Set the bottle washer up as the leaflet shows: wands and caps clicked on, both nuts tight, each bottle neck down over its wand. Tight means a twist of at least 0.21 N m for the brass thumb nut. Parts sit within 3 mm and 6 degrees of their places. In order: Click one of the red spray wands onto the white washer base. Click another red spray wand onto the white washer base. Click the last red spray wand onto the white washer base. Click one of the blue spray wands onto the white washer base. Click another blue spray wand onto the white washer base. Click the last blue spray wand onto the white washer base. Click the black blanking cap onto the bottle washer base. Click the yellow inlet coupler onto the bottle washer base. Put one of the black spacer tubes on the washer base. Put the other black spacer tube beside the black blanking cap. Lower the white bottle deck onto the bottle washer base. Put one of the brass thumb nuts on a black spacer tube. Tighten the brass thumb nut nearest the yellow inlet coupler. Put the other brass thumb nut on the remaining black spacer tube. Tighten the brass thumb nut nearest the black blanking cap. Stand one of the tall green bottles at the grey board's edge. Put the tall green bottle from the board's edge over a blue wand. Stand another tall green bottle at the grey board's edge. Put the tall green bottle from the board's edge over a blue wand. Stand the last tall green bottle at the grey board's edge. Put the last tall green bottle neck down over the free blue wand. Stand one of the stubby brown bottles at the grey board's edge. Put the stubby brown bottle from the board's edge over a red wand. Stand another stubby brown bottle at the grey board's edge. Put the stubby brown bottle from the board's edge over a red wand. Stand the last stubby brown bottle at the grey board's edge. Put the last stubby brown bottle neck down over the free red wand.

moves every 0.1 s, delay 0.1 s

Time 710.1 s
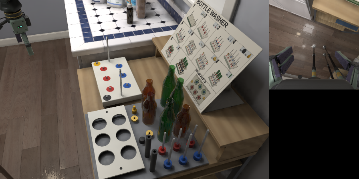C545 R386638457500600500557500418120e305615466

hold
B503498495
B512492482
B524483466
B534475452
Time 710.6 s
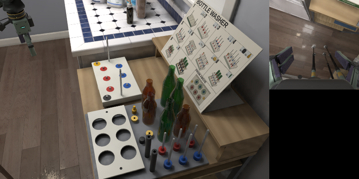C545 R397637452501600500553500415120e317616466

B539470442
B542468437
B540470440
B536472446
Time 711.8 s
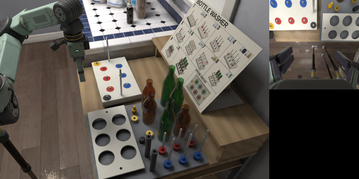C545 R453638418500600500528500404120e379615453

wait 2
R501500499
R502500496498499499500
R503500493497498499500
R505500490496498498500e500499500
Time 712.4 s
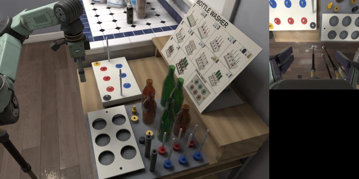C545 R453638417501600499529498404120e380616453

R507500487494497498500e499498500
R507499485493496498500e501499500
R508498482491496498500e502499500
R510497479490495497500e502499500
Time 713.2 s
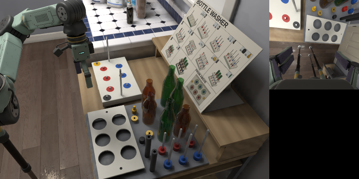C545 R461635400509596473541472414120e381613453

R514487466482490499500e502500501
R514483466480489500500e503499500
R514480465478488502500e503499500
R515476465477487503500e504499500
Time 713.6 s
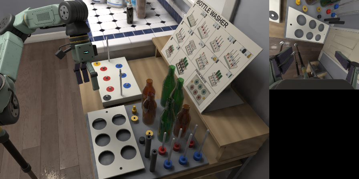C545 R468629385516585449554449433120e383612452

R517471465476486504500e504498500
R518467465474485506500e505499500
R519463468472484508500e505499500
R520459471470484510500e505499500
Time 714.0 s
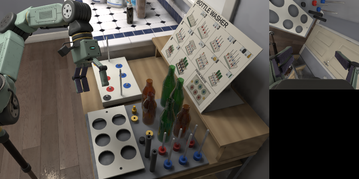C545 R475616369524563427570436468120e386610452

R522456475468483512500e504500500
R524454481467483514500e505500500
R527452487466483517500e506499500
R529452493465484519500e506499500
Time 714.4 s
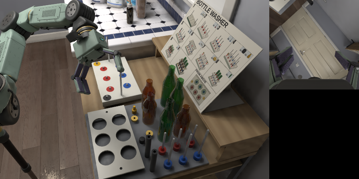C545 R486596359536530412584448517120e388608452

R530451499462484522500e506500500
R529454503460487525500e507501501
R522463502461493526500e509503502
R512474499466499525500e509506502
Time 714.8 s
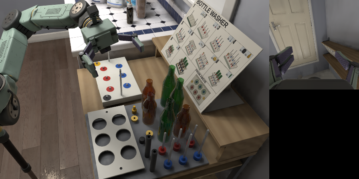C545 R498575359550495414586500550120e392607452

R503481495469504524500e511509502
R498485492472508522500e511510503
R497487492474510522500e510509503
R499490493475510523500e512510502
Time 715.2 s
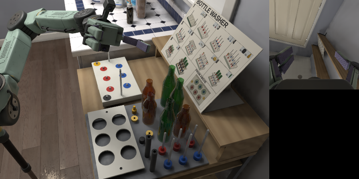C545 R500567356550474417580552532120e396610452

R501491494475511524500e513510502
R502493495475511525500e511509502
R504496496475512526500e512509501
R506498496476512527500e512509501
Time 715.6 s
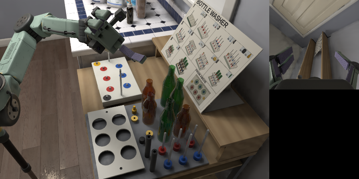C545 R500563353548461421556583493120e401613453

R507501495476513529500e513510501
R507504494478512529500e513509500
R508507494478513529500e512508500
R508511492479513529500e511508500
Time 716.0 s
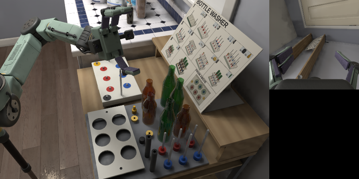C545 R503564351552456427511588454120e406617453

R508514491480513531500e511509500
R508519492486511531500e509513501
R505523496500505524500e503516503
R501524505513499513500e497519503
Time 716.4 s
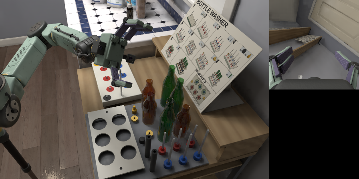C545 R507573348560467427463569438120e410623454

R498522516521495504500e492520504
R498522524524493501500
R497523528524494501500e491520503
R496524532524494502500e492518502
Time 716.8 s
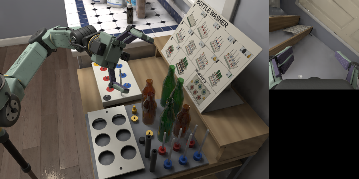C545 R506583357567494426464584461120e406632455

R495525535522494504500e493516501
R494527534519494509500
R494531528514494517500
R496532514506492527500
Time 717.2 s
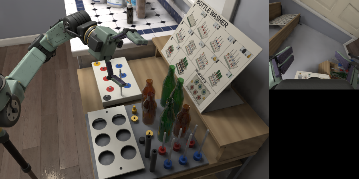C545 R503594370572519433457588480120e400634456

R498530500499490533500e534503496
R500524492495489531500e550511493
R503521491493487529500e531490493
R499516490494485527500e520478494
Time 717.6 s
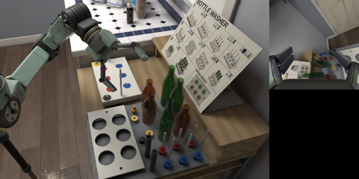C545 R503606370565549442426560468120e413631454

R497514491495484526500e519477493
R498513493496483524500e518479493
R497512494497483521500e518483492
R497510495498482519500e516482492
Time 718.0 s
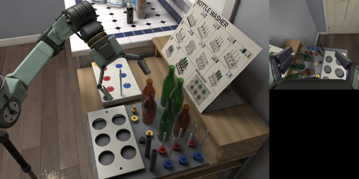C545 R502612367556568452421526445120e421623451

R497508497499481518500e515482492
R496507498499480517500e516482490
R496505498499481514500e513484491
R495504499500480513500e512484491
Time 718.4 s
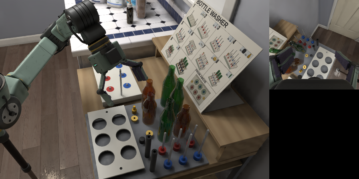C545 R500616365547582467439503421120e427615447

R495503500501481511500e512485490
R496502500501481510500e512486490
R496501500501481509500e512487490
R496500500501482508500e510487491
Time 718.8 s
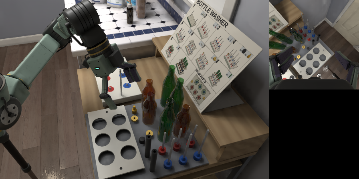C545 R498617366542588479462496408120e432609443

R496499500501483506500e508488491
R496498501502483505500e508488491
R496498501502484504500e508490492
R496498500501486503500e506491493
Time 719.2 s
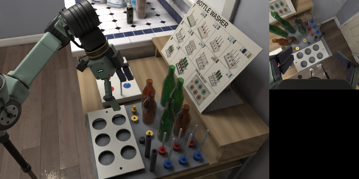C545 R496616366537593493491496400120e436604440

R496498501501486503500e506493493
R497497501502487502500e506493493
R497497500502489501500
R497497500501490501500e504493494
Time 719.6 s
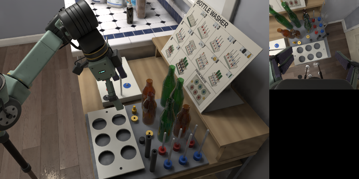C545 R495615366535594501509498400120e438601436

R497497501501491501500
R498498501501492501500e504496495
R498498501501493500500
R499498500501494500500
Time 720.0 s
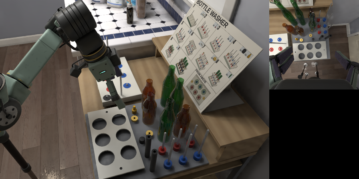C545 R493614367533594507523499403120e439599435

R499498500501496500500e503498497
R499499500500497500500
hold
hold
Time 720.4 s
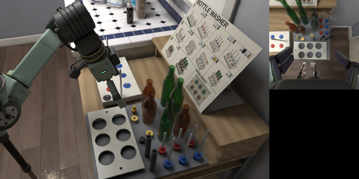C545 R493614367533594510529500404120e440598434

hold
R509510497501502499460e494494501
R519520495501503498460e496496501
R528528493500505497460e506508500
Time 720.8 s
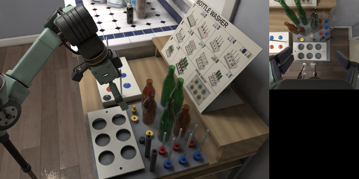C545 R497618366534593510527501404120e439597434

R534533491500506496500
R535535492500506495500
R534535492501506495500
R534535493501506495460
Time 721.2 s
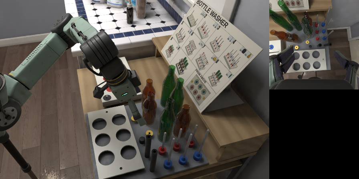C545 R512633362540591508518500402108e446605433

R532535493501505495460e512518498
R527534495500504496460e509516499
R521530496500503497460
R513522498500501498460
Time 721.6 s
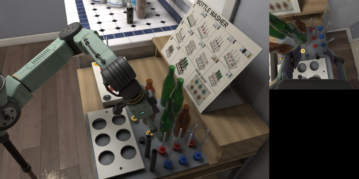C545 R524647360545589506512501401072e450612432

R507514500500500499460
R503507500500500500465
hold
hold
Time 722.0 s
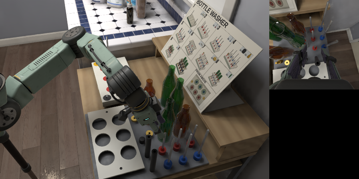C545 R526651360545589506512501401036e451614432

hold
hold
hold
R504509500
R507518499
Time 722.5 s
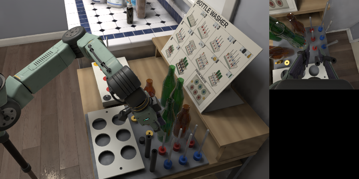C545 R526652360546589506512501401028e452615432

R509522499
R510522500e503509500
R509520501
R508516501
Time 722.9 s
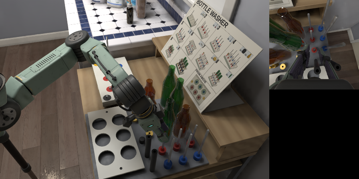C545 R531662360545589506512501401028e454619431

R505510500
hold
hold
hold
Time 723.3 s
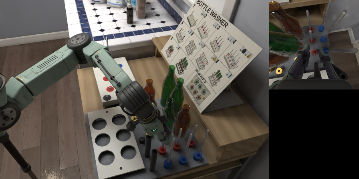C545 R532665360545589506512501401028e454621431

hold
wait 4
R499500501500500500472
hold
R500500500
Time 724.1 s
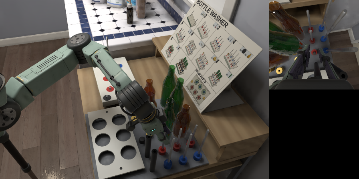C545 R532665361546589506512501401022e454621432

hold
hold
hold
hold
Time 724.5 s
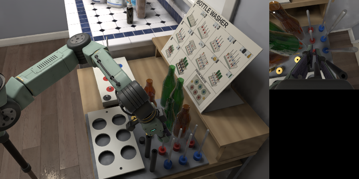C545 R532665360545589506512501401007e454621431

hold
hold
hold
R500494500
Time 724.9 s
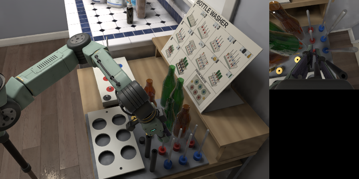C545 R532665360545589506512501401006e454621431

R500487499
R500481499
R499475500e498486498
R495466504e494481500
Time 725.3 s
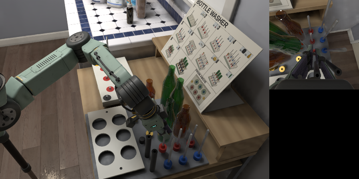C545 R532657360545589506512501401006e454617431

R489459509e488481505
R477463519e479487514
R465472528500501500500e467492524
R456483536e457500531
